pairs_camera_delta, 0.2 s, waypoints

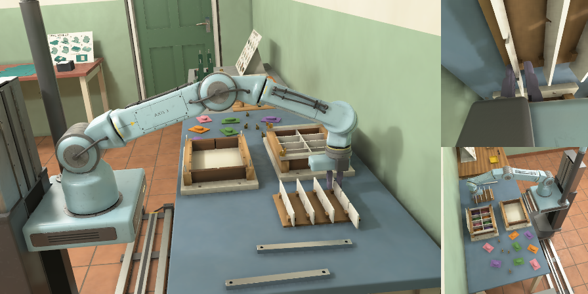R 327 103 1140, 7 92 39, -100 8 -2, 15. Base. Camera 603, -7 -92 -39

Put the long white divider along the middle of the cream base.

position x=+0 y=+1 z=+0 | base forward=+0 left=+0 turn_left=+0.0
